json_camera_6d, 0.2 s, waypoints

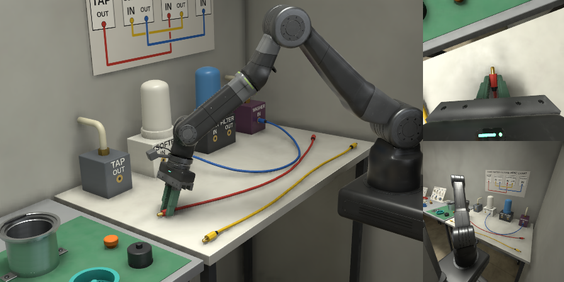R -120 186 1444, -25 96 10, -59 -24 77, 16. Camera 640, -3 -95 -31
{"arm": {"position": [-0.120, 0.186, 1.444], "rotation": [-0.767, -0.129, -0.629, -0.593, -0.235, 0.771], "gripper": 0.016}}

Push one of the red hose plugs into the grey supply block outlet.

{"arm": {"position": [-0.120, 0.183, 1.443], "rotation": [-0.767, -0.130, -0.629, -0.592, -0.236, 0.771], "gripper": 0.000}}
